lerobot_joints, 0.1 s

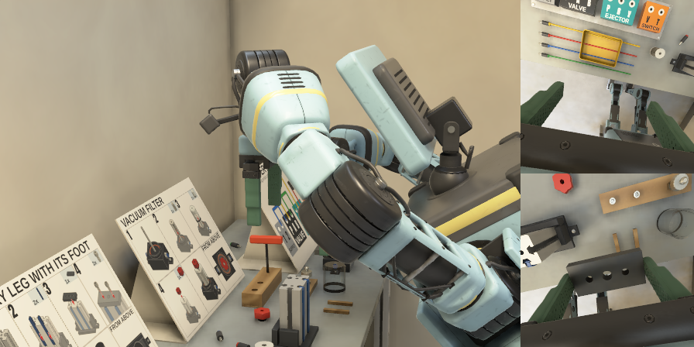R joints 143 56 -91 126 -71 97 -109, 402 -234 174, 0 0 -100, -1 -100 0, 90. L joints 170 48 -94 97 128 -115 57, 410 263 385, 0 0 -100, 0 -100 0, 110. Torso joints 331. Base. Camera 110 1341 679, 27 -94 -21, -96 -27 -2
{"right_j1.pos": 143.2, "right_j2.pos": 56.0, "right_j3.pos": -90.9, "right_j4.pos": 125.7, "right_j5.pos": -71.1, "right_j6.pos": 96.5, "right_j7.pos": -108.6, "right_grip.pos": 81, "left_j1.pos": 169.8, "left_j2.pos": 47.6, "left_j3.pos": -94.0, "left_j4.pos": 96.9, "left_j5.pos": 128.1, "left_j6.pos": -115.5, "left_j7.pos": 57.2, "left_grip.pos": 100, "t1.pos": 330.7, "forward.pos": 0.0, "left.pos": 0.0, "turn_left.pos": 0.0}

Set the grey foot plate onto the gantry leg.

{"right_j1.pos": 144.4, "right_j2.pos": 47.2, "right_j3.pos": -90.9, "right_j4.pos": 121.0, "right_j5.pos": -69.5, "right_j6.pos": 95.3, "right_j7.pos": -104.6, "right_grip.pos": 72, "left_j1.pos": 170.0, "left_j2.pos": 47.5, "left_j3.pos": -93.9, "left_j4.pos": 96.7, "left_j5.pos": 128.2, "left_j6.pos": -115.6, "left_j7.pos": 57.1, "left_grip.pos": 100, "t1.pos": 329.4, "forward.pos": -0.1, "left.pos": -0.1, "turn_left.pos": 0.0}
